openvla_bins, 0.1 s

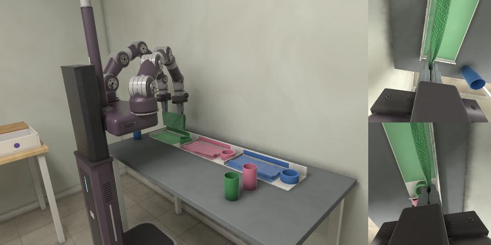R -22 -60 1673, 7 96 28, 75 -24 62, 7. L -134 -84 1806, 7 96 28, -76 24 -61, 6. Base. Camera 593, -7 -96 -28

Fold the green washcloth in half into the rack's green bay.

128 128 129 128 128 128 16 128 128 129 128 128 128 14 128 128 128
